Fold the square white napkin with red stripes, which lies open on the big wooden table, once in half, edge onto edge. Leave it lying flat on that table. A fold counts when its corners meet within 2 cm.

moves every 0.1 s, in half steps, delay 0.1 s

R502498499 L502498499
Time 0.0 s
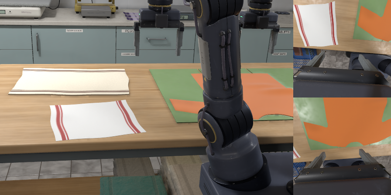C522 R595584570500600500599500514110e658527525 L515580536500600500599500514110e540528462

R491502497501494502500 L494502499500494500500
R469508494503486505495 L480508499500486500495
R444512492507476510500 L462516501500476500500
R423518489509466513494 L449524503500464500496
R407522487510460515500 L438530505500456500500
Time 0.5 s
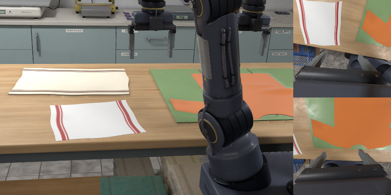C522 R586587569495600503596504528102e656527526 L508583536500600500596500528101e539528464

R395526486512454518496 L428534504501452502496
R388528483513450520500 L424536505501448502500
R390528482512450521496 L427536506501448502496
R390530482512450521500 L427538506501448502500
R390534482513448520496 L428542504500448500497
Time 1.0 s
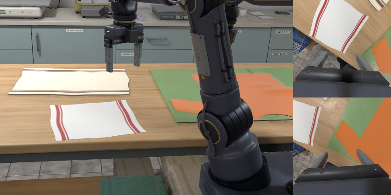C522 R555595566475597507572514568094e644531532 L488593538500600500572500570093e534527474

R391536481513448520500 L430544503500448500500
R392538483513448523496 L431546505499448503495
R397542482513448523500 L431548505499446503500
R398548481513448523495 L431554505501446502496
R400552480512448521500 L434558506501446502500
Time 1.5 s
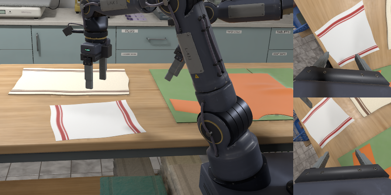C522 R522608561454589499522512597081e625543543 L466608541500600500523500597081e522531489

R401558482514448522500 L436562504501446502500
R407564483513454520500 L438566505501452502500
R412568484509460518500 L442570503500460500500
R423566486506470513500 L449568503500470500500
R438558491506480508500 L459558503501480502500
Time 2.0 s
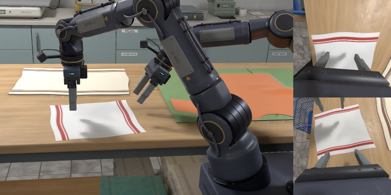C522 R499624557444582487483504598081e610560551 L450625542501600499483501599081e511538499

R455542489504488507500 L471542500501488502500
R474528493503494505500 L483526499501492502500
R488514496502496503500 L490512499
hold
hold
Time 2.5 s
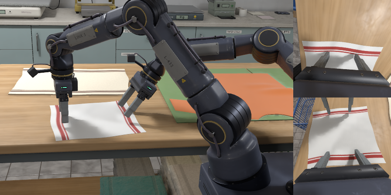C522 R489633555442580484474500596081e600573551 L443635543500600500474500597081e505544505

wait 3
R503496498 L503496498
hold
R503498498 L503496498
hold
hold
R502500499 L502500499
R497508502 L497508502
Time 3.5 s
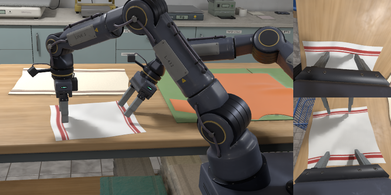C522 R489633555442580484474500597081e600573551 L443634543500600500474500597081e505544504

R491514504 L492516503500498500500
R491516501 L492516503
R496514501 L494512502
R500510500500500500500 L498508501
R503506501 L502508499
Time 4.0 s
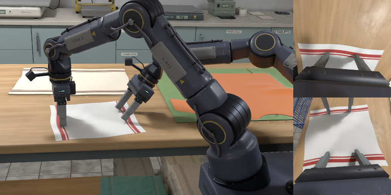C522 R487637556442580484474500597081e598577550 L441638544500600500473500596081e503547506

R503508501500500500497 L502508499500500500497
R503508501499500498490 L502506499500500500490
L503506501500500500490
R501508502 L503506501500500500490
R501506502 L501506502500500500490
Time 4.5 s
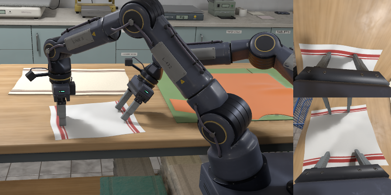C522 R487637556441579484474500597080e597577550 L441638544500600500473500596072e503547507

R503506501501498497490 L502504503500500500490
R503506501502500499490 L502504503500500500490
R503506501500500500490
R501506502499500498490 L501504502500502500490
R501506502499500498490 L501504502500502500490
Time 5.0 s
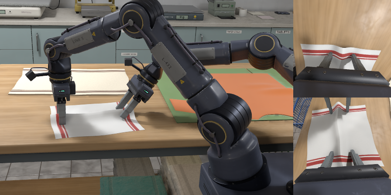C522 R487637557441579484473500596051e597578550 L441638544500600500473500596055e502547507

R503506501502500499490 L501504502500500500490
R503506501502500499490 L503504501500500500490
R503506501499500498490 L503504501500500500490
R504506499499500498490 L503502501500500500490
R503506498502500499490 L502504499500500500490
